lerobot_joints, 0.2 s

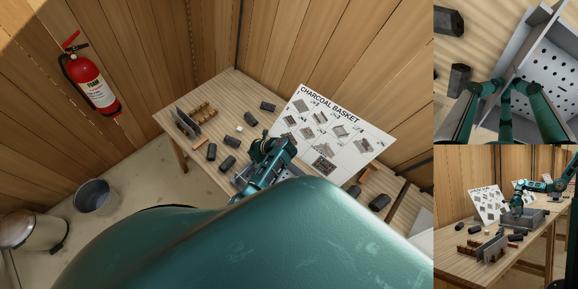R joints 80 24 73 41 -88 101, 234 -429 75, 3 -2 -100, -100 -1 -3, 0, tips 0 -11 153, 5 3 151, -5 3 151. Torso joints 831. Base. Camera 81 -45 850, 38 -35 -86, -67 -74 0
{"j1.pos": 80.0, "j2.pos": 23.7, "j3.pos": 73.2, "j4.pos": 41.1, "j5.pos": -88.4, "j6.pos": 100.8, "grip.pos": 0, "thumb_x.pos": 0.0, "thumb_y.pos": -11.2, "thumb_z.pos": 153.4, "index_x.pos": 5.4, "index_y.pos": 3.1, "index_z.pos": 151.3, "middle_x.pos": -5.4, "middle_y.pos": 3.1, "middle_z.pos": 150.7, "t1.pos": 830.5, "forward.pos": 0.0, "left.pos": 0.0, "turn_left.pos": 0.0}

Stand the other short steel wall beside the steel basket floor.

{"j1.pos": 80.1, "j2.pos": 23.5, "j3.pos": 73.1, "j4.pos": 41.1, "j5.pos": -88.3, "j6.pos": 100.6, "grip.pos": 5, "thumb_x.pos": 0.0, "thumb_y.pos": 2.8, "thumb_z.pos": 146.4, "index_x.pos": -8.6, "index_y.pos": -4.9, "index_z.pos": 142.2, "middle_x.pos": 7.6, "middle_y.pos": -4.9, "middle_z.pos": 141.6, "t1.pos": 830.4, "forward.pos": -0.1, "left.pos": 0.0, "turn_left.pos": 0.0}
